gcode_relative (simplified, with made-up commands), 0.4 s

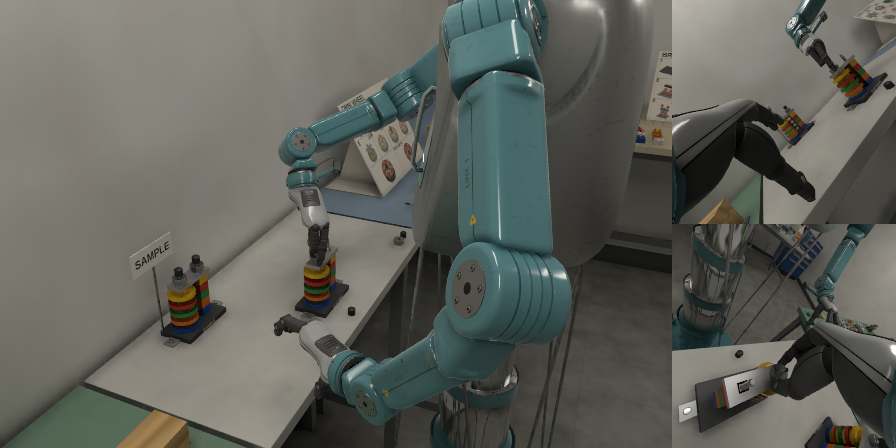R 349 -22 125, 0 0 -100, -55 83 0, 10, tips 10 29 124, 16 65 126, 6 45 63. L 274 250 82, 55 -33 -77, -66 40 -64, 96, tips 15 12 123, 21 -106 124, 4 -106 125. Base. Camera -36 970 710, 30 -85 -44, -94 -33 0

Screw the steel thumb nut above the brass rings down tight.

T1 G91 G1 X-0.1 Y1.7 Z0.2 A-0.2 B-0.2 C-29.3 S0.0
T1 M100 (thumb) 1.9 -0.1 -0.3
